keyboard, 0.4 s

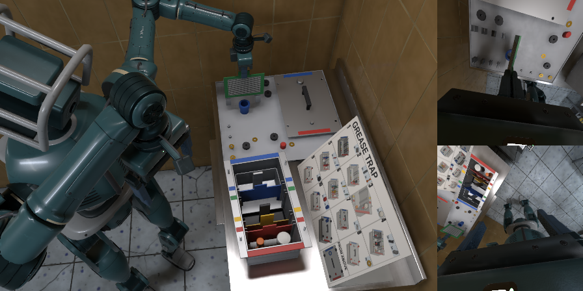R -138 581 336, 0 100 0, -58 0 -82, 110. L 23 932 937, 0 100 1, 8 1 -100, 2. Base. Camera 1144, -6 83 56, 100 7 0

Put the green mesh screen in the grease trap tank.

L> d8 r23 s93 q1 x2
